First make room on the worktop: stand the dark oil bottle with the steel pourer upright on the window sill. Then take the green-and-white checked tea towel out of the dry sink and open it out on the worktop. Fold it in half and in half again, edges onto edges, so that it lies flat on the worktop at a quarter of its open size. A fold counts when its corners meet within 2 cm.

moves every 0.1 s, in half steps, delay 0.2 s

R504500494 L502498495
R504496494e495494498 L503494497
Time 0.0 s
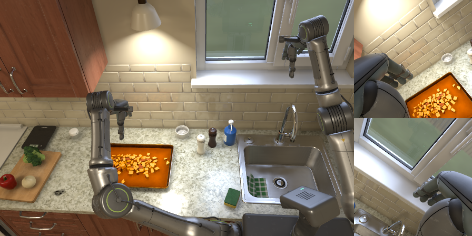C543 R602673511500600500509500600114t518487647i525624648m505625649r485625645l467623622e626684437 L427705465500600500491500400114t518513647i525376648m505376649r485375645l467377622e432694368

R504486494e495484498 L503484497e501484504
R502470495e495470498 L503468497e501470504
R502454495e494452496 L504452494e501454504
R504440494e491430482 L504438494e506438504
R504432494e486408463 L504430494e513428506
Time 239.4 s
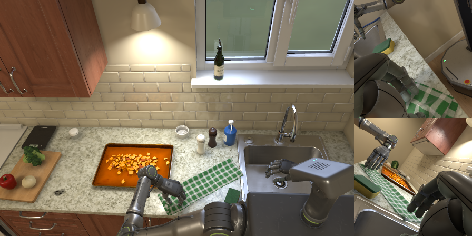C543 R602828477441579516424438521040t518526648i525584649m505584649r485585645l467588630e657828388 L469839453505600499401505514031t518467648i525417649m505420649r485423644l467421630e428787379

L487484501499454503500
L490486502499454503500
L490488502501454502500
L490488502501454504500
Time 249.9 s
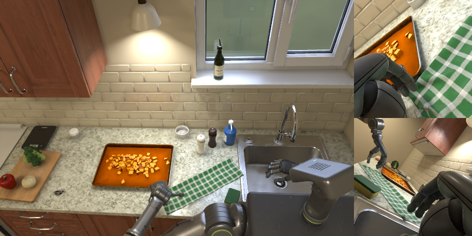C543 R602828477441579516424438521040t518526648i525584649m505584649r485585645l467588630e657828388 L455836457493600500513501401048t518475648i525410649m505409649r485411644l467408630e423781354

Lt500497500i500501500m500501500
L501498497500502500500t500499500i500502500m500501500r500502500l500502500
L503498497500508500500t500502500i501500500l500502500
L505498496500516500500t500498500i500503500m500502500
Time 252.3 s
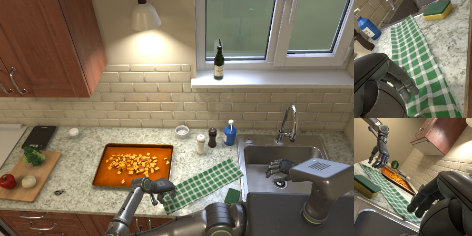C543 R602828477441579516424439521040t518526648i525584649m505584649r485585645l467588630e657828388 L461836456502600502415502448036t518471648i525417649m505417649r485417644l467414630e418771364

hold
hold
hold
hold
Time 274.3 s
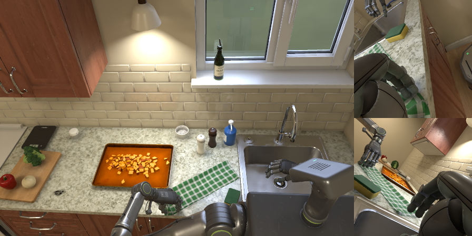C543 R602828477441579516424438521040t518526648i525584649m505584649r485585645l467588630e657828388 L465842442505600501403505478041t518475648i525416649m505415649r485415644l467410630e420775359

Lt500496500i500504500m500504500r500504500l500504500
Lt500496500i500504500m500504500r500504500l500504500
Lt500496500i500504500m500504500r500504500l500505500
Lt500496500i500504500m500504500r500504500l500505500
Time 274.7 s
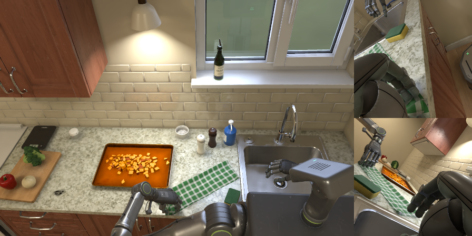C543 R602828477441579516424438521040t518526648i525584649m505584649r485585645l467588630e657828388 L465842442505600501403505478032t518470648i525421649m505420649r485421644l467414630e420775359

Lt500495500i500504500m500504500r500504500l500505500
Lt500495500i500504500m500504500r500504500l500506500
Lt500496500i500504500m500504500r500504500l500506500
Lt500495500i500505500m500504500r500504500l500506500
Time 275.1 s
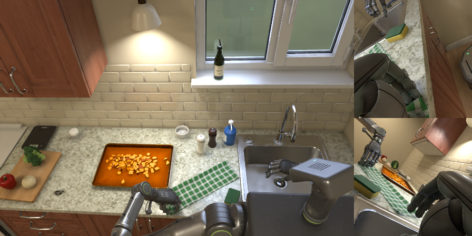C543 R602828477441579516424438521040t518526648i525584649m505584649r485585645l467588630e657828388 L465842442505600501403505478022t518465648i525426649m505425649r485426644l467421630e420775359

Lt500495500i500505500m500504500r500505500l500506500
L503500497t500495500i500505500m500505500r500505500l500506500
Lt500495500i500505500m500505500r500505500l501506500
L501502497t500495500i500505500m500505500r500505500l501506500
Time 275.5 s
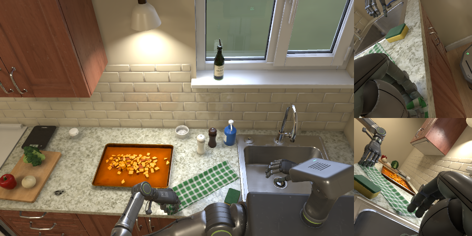C543 R602828477441579516424438521040t518526648i525584649m505584649r485585645l467588630e657828388 L465842442505600501403505478011t518459648i525431649m505430649r485431644l467429630e420775359

Lt500495500i500506500m500505500r500505500l500506499
Lt500495500i500506500m500505500r500505500l500506499
Lt500494500i500507499m500505500r500505500l500505500
Lt500497499i500507498m500506500r500504500
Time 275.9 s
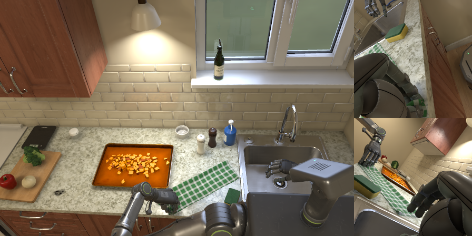C543 R602828477441579516424438521040t518526648i525584649m505584649r485585645l467588630e657828388 L465843442505600501403505478002t518455649i525436650m505436649r485438645l467437630e420775359

Lt500494498i500506498m500502499
L501502497t500488496i499508497m500503498
Lt501483495i499508497m501503498
L501500497
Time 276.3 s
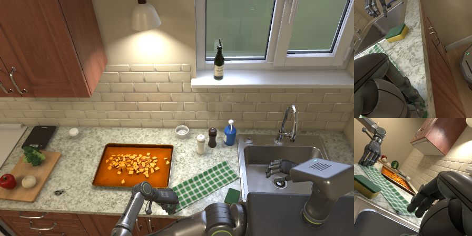C543 R602828477441579516424438521040t518526648i525584649m505584649r485585645l467588630e657828388 L465842442505600501403505478000t518457649i525439650m504439650r485442645l467440630e420775359

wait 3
L502502499
L504502499
L504500499
L506500498
L506500500
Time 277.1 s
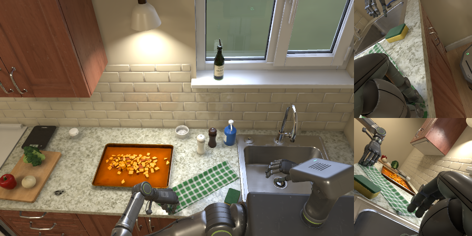C543 R602828477441579516424438521040t518526648i525584649m505584649r485585645l467588630e657828388 L465842442505600501403505478000t518456649i525440650m505440649r485442645l467440630e420775359

L506500500
L506500500
L506500500
L506500500
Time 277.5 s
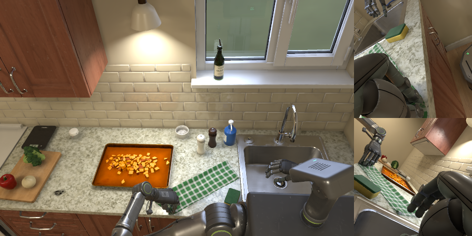C543 R602828477441579516424438521040t518526648i525584649m505584649r485585645l467588630e657828388 L466842442505600501403505478000t518456649i525440650m505440649r485442645l467440630e420776360

L506500500
L506500500
L508500499
hold
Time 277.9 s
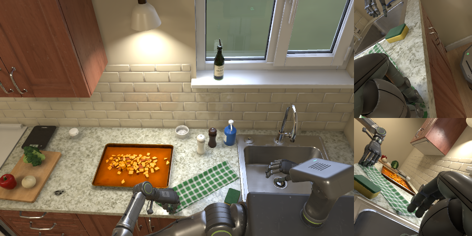C543 R602828477441579516424438521040t518526648i525584649m505584649r485585645l467588630e657828388 L467842443505600501403505478000t518456649i525440650m505440649r485442645l467440630e421776360

hold
L506500498
L506500500
L508500499
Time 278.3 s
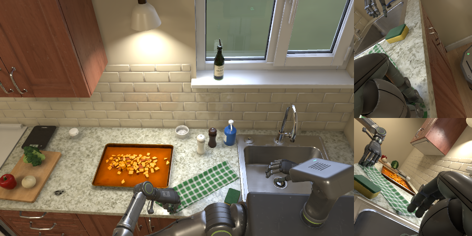C543 R602828477441579516424438521040t518526648i525584649m505584649r485585645l467588630e657828388 L467842443505600501403505478000t518456649i525440650m505440649r485442645l467440630e421777360

hold
hold
hold
hold
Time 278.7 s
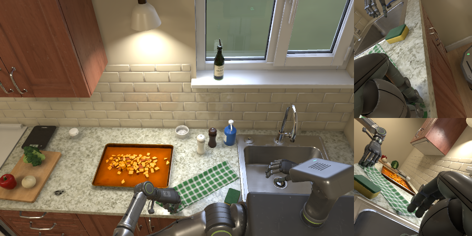C543 R602828477441579516424438521040t518526648i525584649m505584649r485585645l467588630e657828388 L468842443505600501403505478000t518456649i525440650m505440649r485442645l467440630e421777360

L504488499
L506476500
L508464503500498500500
L511456506500496500500
L515446511500490500500
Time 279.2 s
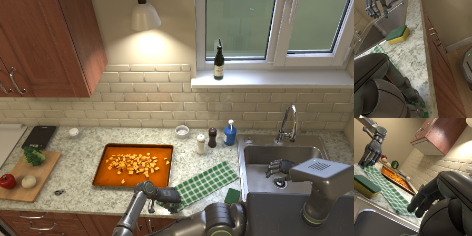C543 R602828477441579516424438521040t518526648i525584649m505584649r485585645l467588630e657828388 L469840443505600501403505478000t518456649i525440650m505440649r485442645l467440630e420775360

L518440514500486500500
L516444515500484500500
L513454512502488499500
L509472507502492499500
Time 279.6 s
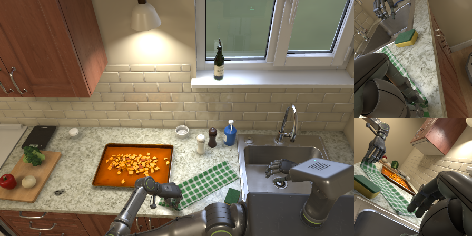C543 R602828477441579516424438521040t518526648i525584649m505584649r485585645l467588630e657828388 L471831445505600501404505471000t518456649i525440650m505440649r485442645l467440630e416768362

hold
hold
hold
L510490505500498500500
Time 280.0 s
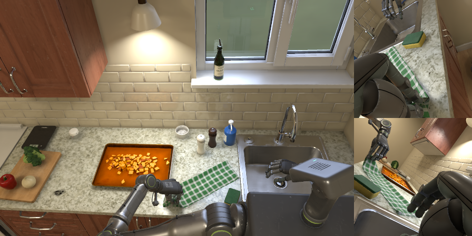C543 R602828477441579516424438521040t518526648i525584649m505584649r485585645l467588630e657828388 L472828447505600502405505468000t518456649i525440650m505440649r485442645l467440630e415764363

L522480513500496500500
L542466525500494500500
L556456534500492500500
L568446543500492500500
L574442547500490500500
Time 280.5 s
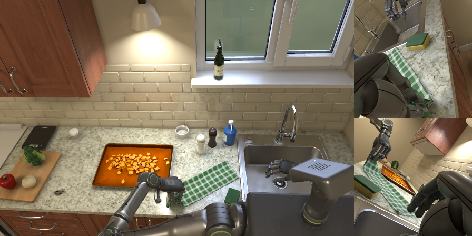C543 R602828477441579516424439521040t518526648i525584649m505584649r485585645l467588630e657828388 L477824450505600502406505465000t518456649i525440650m505440649r485442645l467440630e416767367

L577438550500490500500
L579438549502488499500
L579438551502488499500
L577438550502488499500
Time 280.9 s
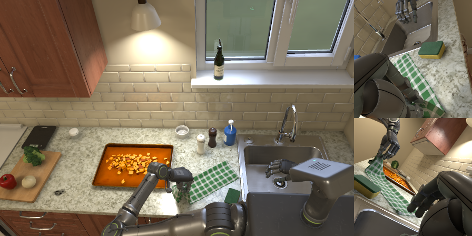C543 R602828477441579516424439521040t518526648i525584649m505584649r485585645l467588630e657828388 L489814459505600502409505460000t518456649i525440650m505440649r485442645l467440630e421775378

L574440547502490499500
L568444543500492500500
L556456534500492500500
L542468525
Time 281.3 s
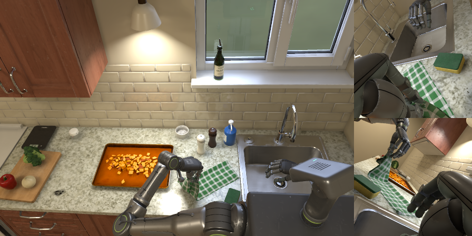C543 R602828477441579516424439521040t518526648i525584649m505584649r485585645l467588630e657828388 L501805467505600502411505454000t517456649i525440650m505440649r485442645l467440630e429783393

L525480514
hold
hold
hold
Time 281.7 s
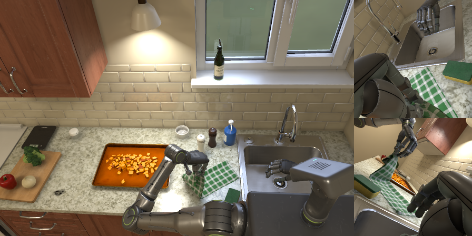C543 R602828477441579516424439521040t518526648i525584649m505584649r485585645l467588630e657828388 L506801470505600502412505452000t517456649i525440649m505440649r485442645l467440630e434787401

hold
hold
hold
hold
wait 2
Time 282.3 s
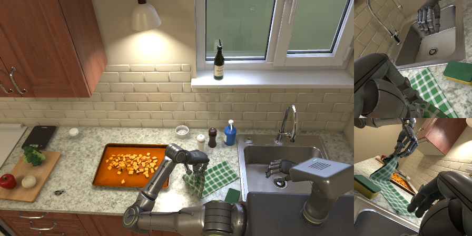C543 R602828477441579516424438521040t518526648i525584649m505584649r485585645l467588630e657828388 L506801471505600502412505452000t517456649i525440650m505440649r485442645l467440630e434787401

hold
L514502503
L529508508
L550514519
L566520526
L577528533
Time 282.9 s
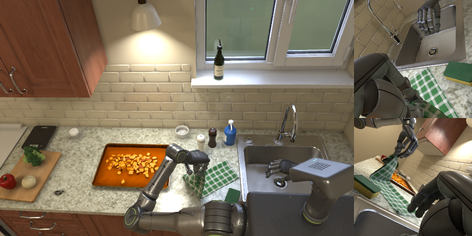C543 R602828477441579516424439521040t518526648i525584649m505584649r485585645l467588630e657828388 L508802471505600502412506452000t517456649i525440650m505440649r485442645l467440630e439792403

L579534534
L579540532
L573542530
L568548528
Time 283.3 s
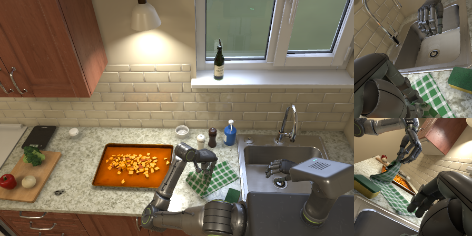C543 R602828477441579516424439521040t518526648i525584649m505584649r485585645l467588630e657828388 L520807477505600502412505452000t517456649i525440650m505440649r485442645l467440630e459806411

L563552525
L561554524
L558554523
L552550519
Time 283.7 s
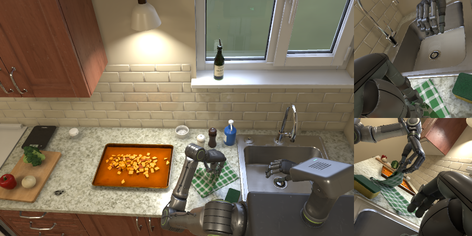C543 R602828477441579516424439521040t518526648i525584649m505584649r485585645l467588630e656828387 L531815482505600502412505452000t517456649i525440650m505440649r485442645l467440630e477815413

L544546515
L537542514
L532542511
L530542512
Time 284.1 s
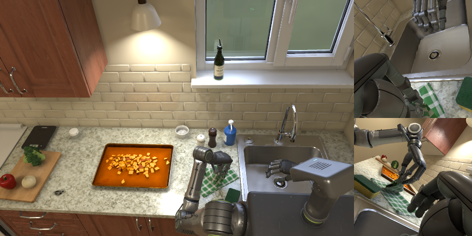C543 R602828477441579516424439521040t518526648i525584649m505584649r485585645l467588630e656828387 L540824486505600502412505452000t517456649i525440650m505440649r485442645l467440630e490820411

L530542510
L527538509
L524532506
L514520503
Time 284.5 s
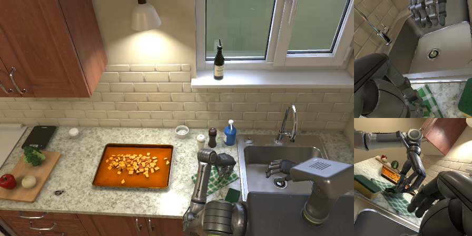C543 R602828477441579516424438521040t518526648i525584649m505584649r485585645l467588630e656828388 L545831488505600502412505452000t517456649i525440650m505440649r485442645l467440630e498823409

hold
hold
hold
L501498497
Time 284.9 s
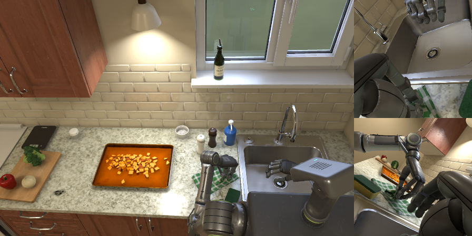C543 R602828477441579516424438521040t518526648i525584649m505584649r485585645l467588630e656828388 L547835489505600502412505452000t517456649i525440650m505440649r485442645l467440630e500824409

hold
L504502499
L507508497
L512516498
L516520498
L516520498
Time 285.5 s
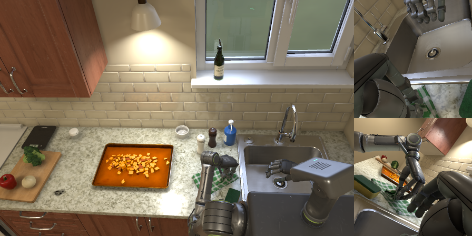C543 R602828477441579516424438521040t518526648i525584649m505584649r485585645l467588630e656828388 L548836489505600503412505452000t517456649i525440650m505440649r485442645l467440630e502824408

L516520498
L512516498
hold
hold
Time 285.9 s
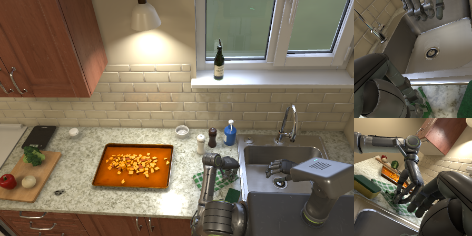C543 R602828477441579516424438521040t518526648i525584649m505584649r485585645l467588630e656828388 L550840489505600502412505452000t517456649i525440650m505440649r485442645l467440630e505825406

hold
L501498497
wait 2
L502498499t501492497i499500500m499496500r500493501l499493501
L503498501t501506499i500487502m499487500r500483501l498483501
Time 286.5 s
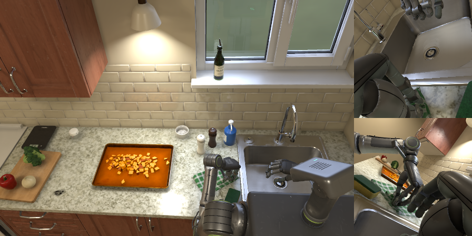C543 R602828477441579516424438521040t518526648i525584649m505584649r485585645l467588630e656828388 L551840489505600503412505452000t517456649i525440650m505440649r485442645l467440630e506826406

L504496500t501516499i500478500m500482500r500479501l499474500
L504496500t501518499i500482498m500487499r500480499l501484499
L506496500i500485498m500487500l501492499
L507496502t500504500i500492499m500492500l501495499
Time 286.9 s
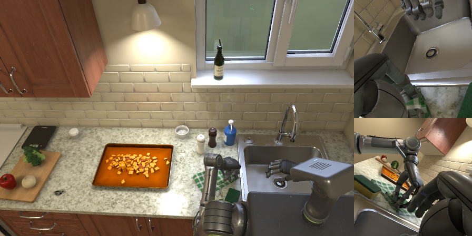C543 R602828477441579516424438521040t518526648i525584649m505584649r485585645l467588630e656828388 L551840489505600502412505452028t518469648i525423650m505423649r485421645l466417631e506826406

Li500496500
L505494502
L504482500
L502466499
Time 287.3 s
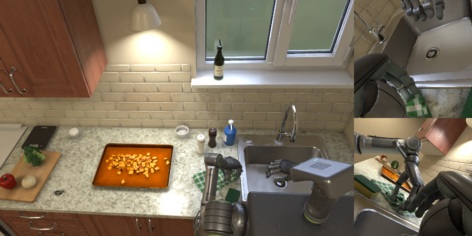C543 R602828477441579516424438521040t518526648i525584649m505584649r485585645l467588630e656828388 L552840490505600502412505452040t518473648i525415649m505415649r485415644l467412630e507825407

L499446498
L494432496
L477430491
L456436487
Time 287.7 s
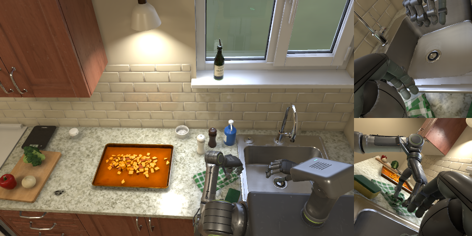C543 R602828477441579516424438521040t518526648i525584649m505584649r485585645l467588630e656828388 L552833490505600503412506452040t518473648i525415649m505415649r485415644l467412630e506824410

L431452481
L412470476
L398482473
L394488470
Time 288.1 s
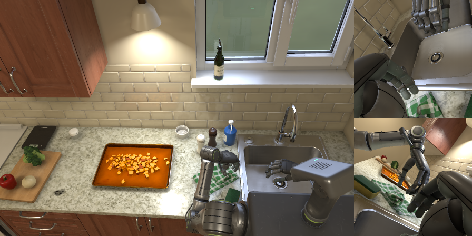C543 R602828477441579516424438521040t518526648i525584649m505584649r485585645l467588630e656828387 L543824488505600503412505452040t518473648i525415649m505415649r485415644l467412630e493821413

L397488471
L406490474
L426492479
L447494484
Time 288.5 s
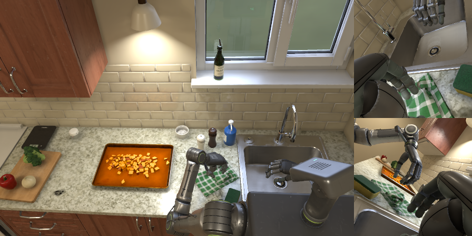C543 R602828477441579516424438521040t518526648i525584649m505584649r485585645l467588630e657828387 L526822483505600503412506452040t518473648i525415649m505415649r485415644l467412630e471815408

L470496490
hold
hold
hold
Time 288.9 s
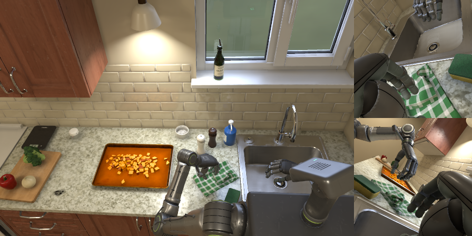C543 R602828477441579516424438521040t518526648i525584649m505584649r485585645l467588630e657828388 L519822481505600503412506452040t518473648i525415649m505415649r485415644l467412630e462811405

L512508504499504503500
L525520510500512504500
L544536520498520505500
L557548525498526507500
L557552525498524505500
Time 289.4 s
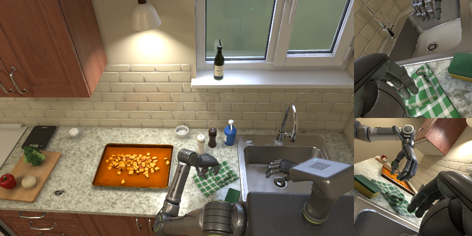C543 R602828477441579516424439521040t518526648i525584649m505584649r485585645l467588630e656828388 L520824483504600502411504455040t518473648i525415649m505415649r485415644l467412630e467813407

L546550519498520505500
L528546511500514504500
L515544505
L506542500
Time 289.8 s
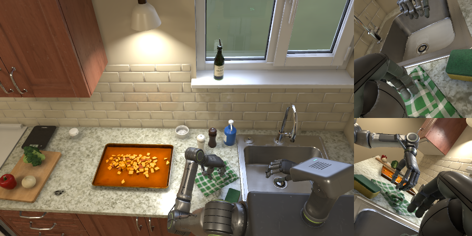C543 R602828477441579516424439521040t518526648i525584649m505584649r485585645l467588630e656828388 L529833487501600500406501467040t518473648i525415649m505415649r485415644l467412630e481818411

L504538499500500500500
L501524497
hold
hold
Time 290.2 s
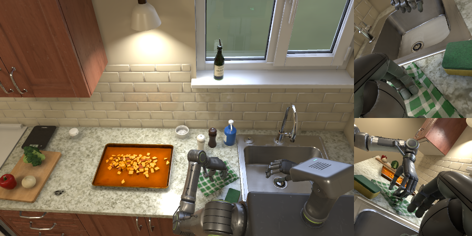C543 R602828477441579516424438521040t518526648i525584649m505584649r485585645l467588630e656828387 L530840487500600500405500469040t518473648i525415649m505415649r485415644l467412630e484820409

hold
Lt500497500i500501500m500502500r500501500l500502500
Lt500494500i500505500m500505500r500505500l500505500
Lt500494500l500505500
Lt500495500i500505500m500505500r500505500l500505500
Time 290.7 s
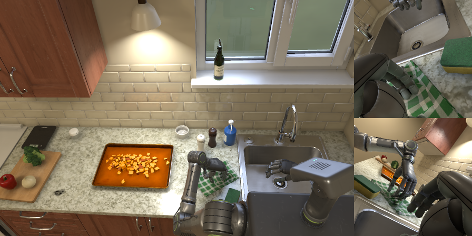C543 R602828477441579516424438521040t518526648i525584649m505584649r485585645l467588630e656828387 L530841487500600500405500469038t518472648i525416649m505416649r485416644l467413630e484820409

Lt500496500i500505500m500505500r500505500l500505500
Lt499496500i500505500m500505500l500505500
Lt499496500i500505500m500505500r500505500l501505500
Lt500495500i500505500m500505500r500505500l501505500
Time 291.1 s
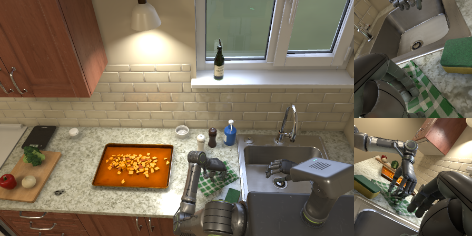C543 R602828477441579516424438521040t518526648i525584649m505584649r485585645l467588630e656828387 L530841487500600500405500469024t518465648i525423649m505423649r485423644l467420630e484820409

Lt500495500i500505500m500505500r500505500l500505500
Lt500495500i500505500m500505500r500505500l500505500
Lt500495500i500505500m500505500r500505500l500505500
Lt500495500i500505500m500505500r500505500l500505500
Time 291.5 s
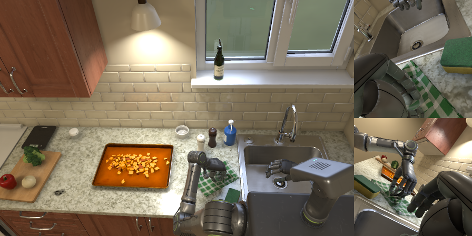C543 R602828477441579516424438521040t518526648i525584649m505584649r485585645l467588630e656828387 L530841487500600500405500469012t518459648i525429649m505429649r485429644l467426630e484820409

Lt500495500i500505500m500505500r500505500l500505500
Lt500495500i500506500m500505500r500505500l500505500
Lt500495500i500506500m500505500r500505500l500505500
Lt500494500i500507499m500506500r501505500l500505500
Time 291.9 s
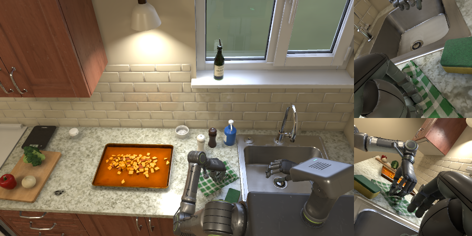C543 R602828477441579516424438521040t518526648i525584649m505584649r485585645l467588630e656828387 L530841487500600500405500469000t518453648i525435650m505436649r485435645l467433630e484820409

Lt500493499i500505498m500503499r501505500l500505500
Lt501491497i499507498
Lt501486495i499508497m500504498
Lt502484495i499509497
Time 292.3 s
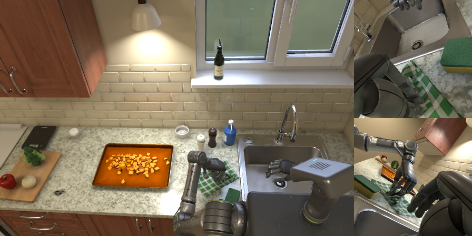C543 R602828477441579516424438521040t518526648i525584649m505584649r485585645l467588630e656828387 L530841487500600500405500469000t517454650i525439650m505439650r485441645l467439630e484820409

hold
hold
hold
hold
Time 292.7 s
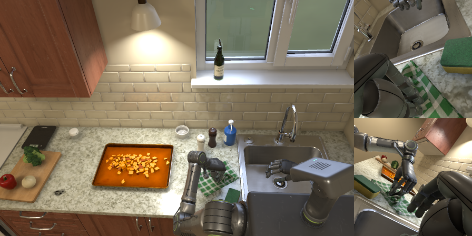C543 R602828477441579516424438521040t518526648i525584649m505584649r485585645l467588630e656828387 L530841487500600500405500469000t517453649i525438650m504440650r486442645l467440630e484820409

L501496497
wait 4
L502496499
hold
hold
L501496497
hold
hold
hold
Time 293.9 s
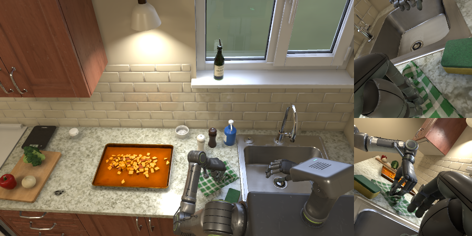C543 R602828477441579516424438521040t518526648i525584649m505584649r485585645l467588630e656828388 L530840487500600500405500469000t517453649i525438650m504440650r486442645l467440630e484820409

L500492500500494500500
L501484502500488500500
L502474506500478500500
L505464509500468500500
L508460514500460500500
